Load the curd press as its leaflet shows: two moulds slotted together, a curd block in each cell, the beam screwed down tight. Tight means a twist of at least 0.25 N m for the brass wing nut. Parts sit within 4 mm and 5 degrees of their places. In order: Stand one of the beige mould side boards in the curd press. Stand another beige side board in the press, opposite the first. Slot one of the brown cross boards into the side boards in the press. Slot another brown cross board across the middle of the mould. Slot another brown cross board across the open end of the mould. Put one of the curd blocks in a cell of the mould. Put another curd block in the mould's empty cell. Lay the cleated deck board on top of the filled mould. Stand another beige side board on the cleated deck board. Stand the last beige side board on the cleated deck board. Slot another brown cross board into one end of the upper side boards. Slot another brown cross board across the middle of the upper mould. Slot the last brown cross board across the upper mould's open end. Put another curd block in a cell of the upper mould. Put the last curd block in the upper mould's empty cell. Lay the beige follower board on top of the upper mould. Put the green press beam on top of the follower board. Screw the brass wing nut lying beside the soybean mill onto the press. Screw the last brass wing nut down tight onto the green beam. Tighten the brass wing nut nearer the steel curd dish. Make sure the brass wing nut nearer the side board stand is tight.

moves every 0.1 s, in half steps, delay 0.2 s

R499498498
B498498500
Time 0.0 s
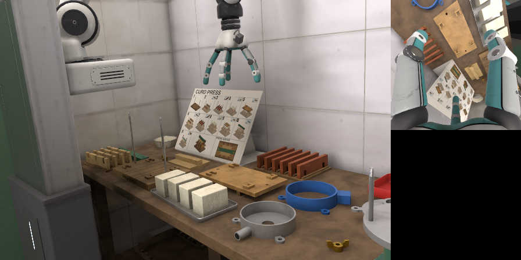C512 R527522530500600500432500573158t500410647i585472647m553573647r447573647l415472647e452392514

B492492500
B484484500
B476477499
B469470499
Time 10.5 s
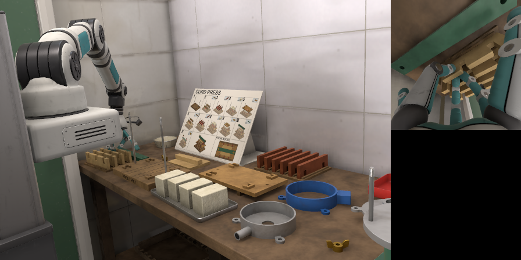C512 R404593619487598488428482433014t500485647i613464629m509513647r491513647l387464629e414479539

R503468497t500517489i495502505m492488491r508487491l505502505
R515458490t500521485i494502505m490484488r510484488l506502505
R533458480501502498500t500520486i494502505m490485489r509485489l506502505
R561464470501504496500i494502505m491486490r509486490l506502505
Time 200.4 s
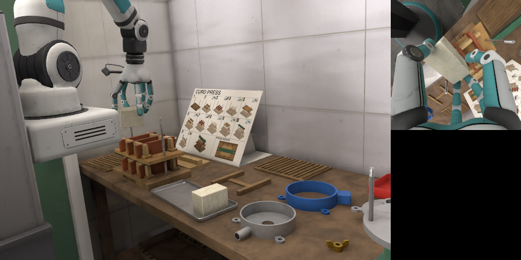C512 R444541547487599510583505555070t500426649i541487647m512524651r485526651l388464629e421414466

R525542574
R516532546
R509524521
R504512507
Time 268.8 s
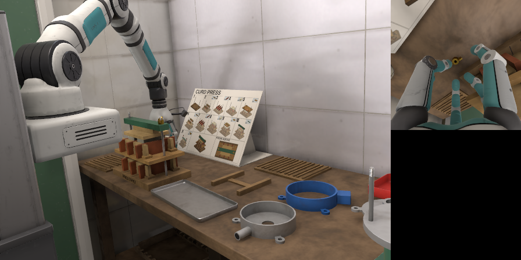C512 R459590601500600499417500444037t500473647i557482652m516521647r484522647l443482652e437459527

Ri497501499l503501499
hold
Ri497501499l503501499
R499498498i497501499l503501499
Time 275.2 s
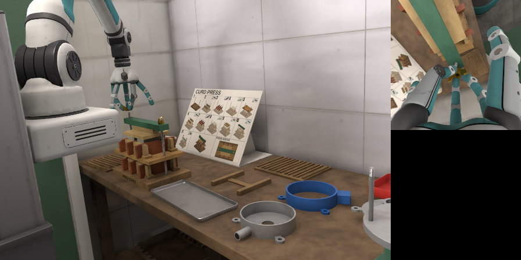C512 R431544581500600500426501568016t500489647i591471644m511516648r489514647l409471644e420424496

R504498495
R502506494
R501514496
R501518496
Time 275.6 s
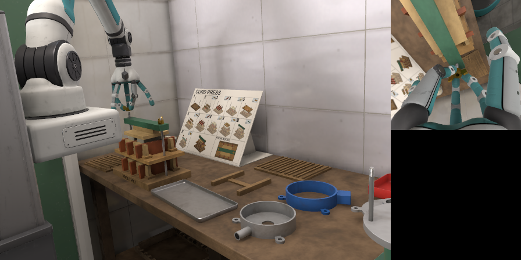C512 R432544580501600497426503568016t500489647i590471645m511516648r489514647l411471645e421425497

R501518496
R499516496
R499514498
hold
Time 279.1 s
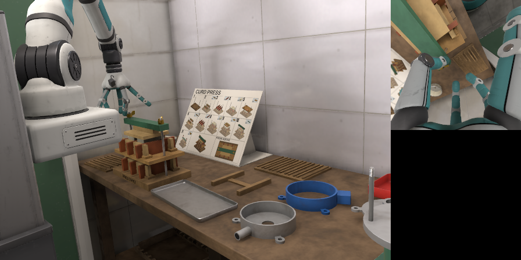C512 R422548585500600500435500576049t500465648i612463629m518525647r482525646l389464631e417427501

R548498514502504501500
R548498491502504501500
R539498472502504501500
R521500456500506500500t500496501
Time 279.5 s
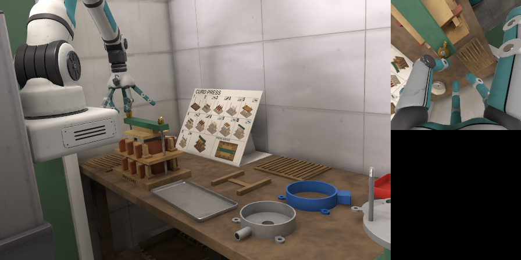C512 R425548591500600500438500579045t500471646i612463629m518525647r482525646l389464631e419430506

R501500452500506500500t500495502
R480500459500506500500t500494502
R465498471500504500500t500495502
R459498492500504500500t500496501
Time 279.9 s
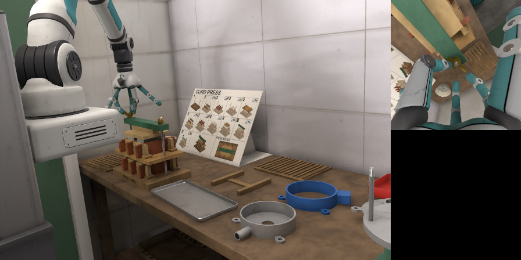C512 R432548586500600500442500581043t500473645i612463629m518525647r482525646l389464631e421427501

R461498514500506500500
R472500532500506500500t500501500
R490500541500506500500t500503499
R513498541500506500500t500505499
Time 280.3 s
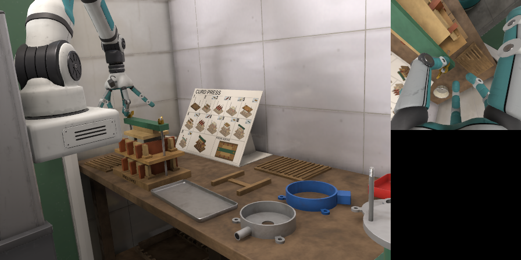C512 R425548582500600500445500583049t500465648i612463629m518525647r482525646l389464631e418426500

R531498532502506501500t500506498
R548496516502504501500t500506498
R550498493502504501500t500503499
R541500474502504501500
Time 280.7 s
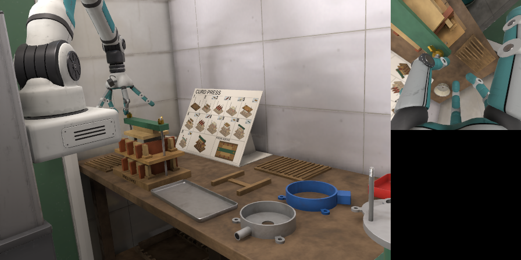C512 R424549591500600499449501586047t500468647i612463629m518525647r482525646l389464631e419431506

R525500457500504500500t500497501
R503498453500504500500t500495502
R483498456500506500500t500494502
R466500472500506500500t500494502
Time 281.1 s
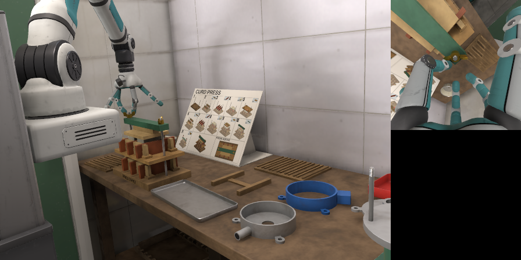C512 R433549588500600500452500588043t500474645i612463629m518525647r482525646l389464631e422429504

R457500490500506500500t500495502
R459498511500506500500
R471498529500506500500
R491500539500504500500t500502499
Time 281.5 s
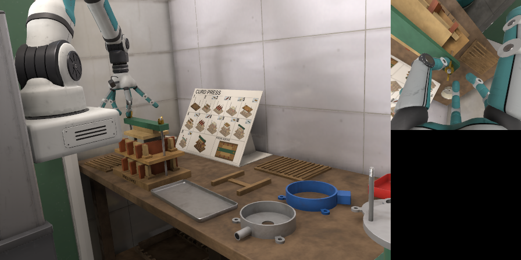C512 R428549582500600500456500590047t500468647i612463629m518525647r482525646l389464631e419426500

R511498543500504500500t500504499
R531498532502506501500t500506498
R547498518502506501500t500506498
R550498493500504500500t500504499
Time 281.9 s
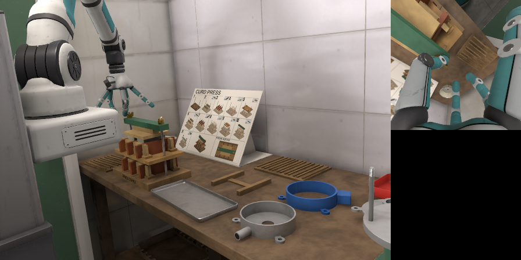C512 R424549590500600499460501592050t500464648i612463629m518525647r482525646l389464631e418430505

R542498477501504498500t500502499
R524498459
R504500451t500497501
R482498455502500501500t500495502
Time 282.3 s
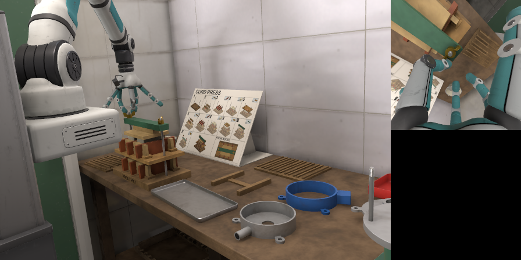C512 R433549591500600500464500593043t500473645i612463629m518525647r482525646l389464631e422431506

R466498467t500494503
R459498490t500494502
R462500510
R476500512
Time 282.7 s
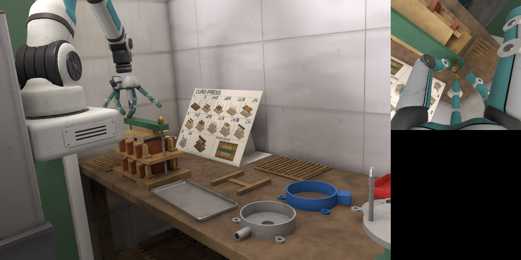C512 R430549583500600501464499593045t500470646i612463629m518525647r482525646l389464631e420426500

R493498502
R511496491t500503499
R524498482t500504499
R529500477t500503499
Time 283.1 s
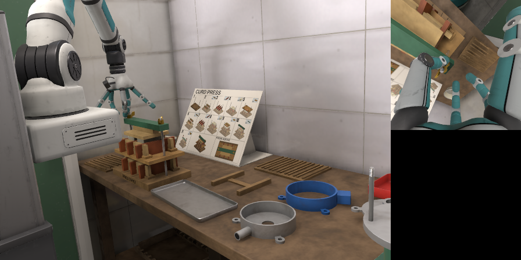C512 R425549584500600500464500593049t500464648i612463629m518525647r482525646l389464631e419427501

R529504479
R518506487
R506506493
hold
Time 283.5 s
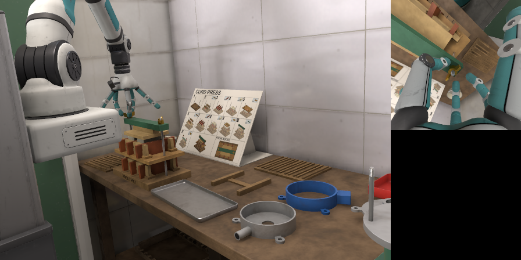C512 R430550581500600500464500593047t500468647i612463629m518525647r482525646l389464631e421426499

hold
hold
R499498498500504500500t500503500m498497500r502497500
R499498498500508500500t500505500m497496500r503496500
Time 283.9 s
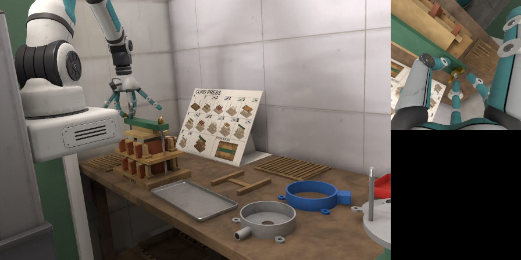C512 R431551580500600500464500593047t500468647i612463629m518525647r482525646l389464631e421426500

R501498496500512500500t500505500m497496500
R501498496500514500500t500505500m496496500r503496500
R501498498500516500500t500505500m496496500r503496500
R499498498500518500500t500505500m497495500r503496500
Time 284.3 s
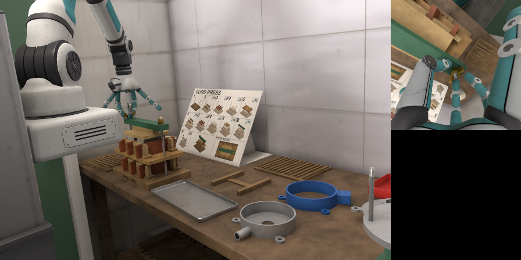C512 R431551580500600500471500596037t500473647i612463629m516521647r484522647l389464631e421426500

R499498496500520500500t500505500m497495500r503496500
R501498496500526500500t500505500m497495500r503496500
R501498498500552500500t500505500m496495500r503496500
R501498498500578500500t500505500m496495500r503496500
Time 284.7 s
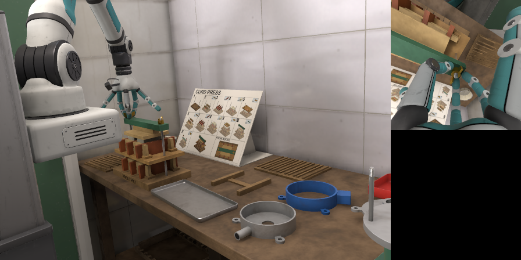C512 R431551580500600500485500599025t500480647i612463629m512516647r487517647l389464631e421426500

R499498496500588500500t500505500m496495499r503494499
R500498494500592500500t500500499m499499499r502493499
R499498496500592500500t500500499r502492499
R499498496500592500500r502491499
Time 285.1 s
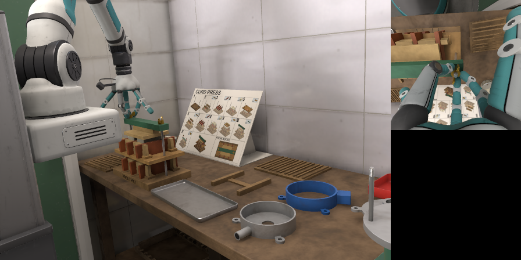C512 R431551581500600500541500591018t500483648i612463629m509513648r491517648l389464631e421426500

R499498496500592500500r502490498
R500500494500590500500r502490498
R500500494500578500500r503488499
R497500495500564500500r503488500
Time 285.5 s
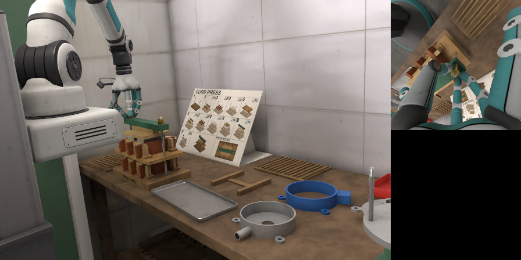C512 R432551581500600500590500544017t500482647i612463629m509513647r495515649l389464631e421426500

R497500495500556500500t500507496m496496497r502488496
R495504495500554500500t500517490i496502504m490489492r505482487l501500501
R495504495499556502500t500526483i494502505m485483486r509475479l504501504
R497502495501556502500t500526483i494502505m485483486r510473478l507502506
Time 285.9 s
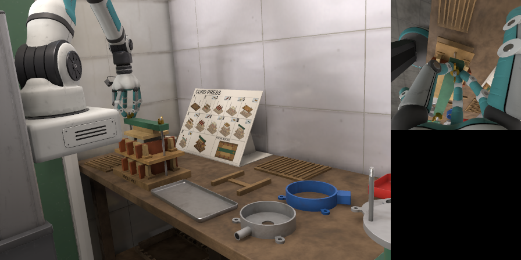C512 R432550581501600500600499502015t500481647i612463629m511511647r499513651l389464631e421426500

R497500495502556501500t500524484i494502505l507502506
R497500495500552500500i494502505l506502505
R499498498500496500500i494502504r509473480l505502504
Ri494502504
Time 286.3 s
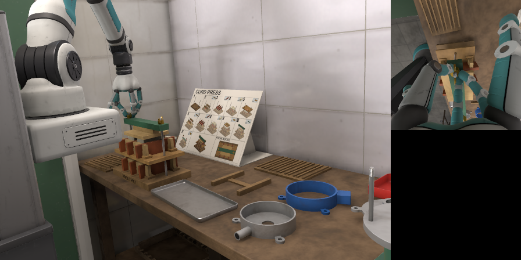C512 R432551581500600500590500456012t500484646i605466636m510509645r499513648l395466636e421426500

Ri493502504r510473480l503501502
Ri493502504m488484487
Ri493502504
Rt500520487m489486489r512478483l501500500
